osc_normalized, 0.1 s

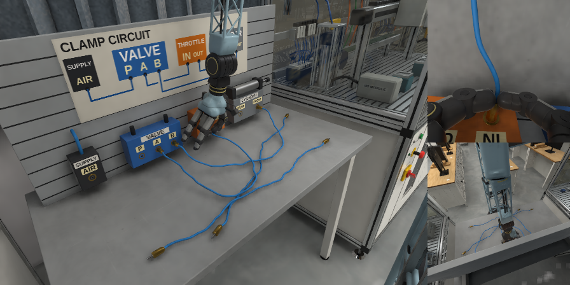R 629 -271 67, 21 4 -98, 12 99 7, 1, tips 0 -16 158, 30 103 173, 0 8 160, -30 110 169. Base. Camera 60 429 555, 54 -67 -51, -80 -59 -6

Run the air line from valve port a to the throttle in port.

[-0.015, 0.003, 0.036, 0.000, 0.000, 0.000, 0.65, 0.000, -0.010, 0.002, 0.000, 0.009, -0.008, 0.000, 0.018, -0.002, 0.000, 0.012, -0.009, 0.000, 0.000, 0.000]
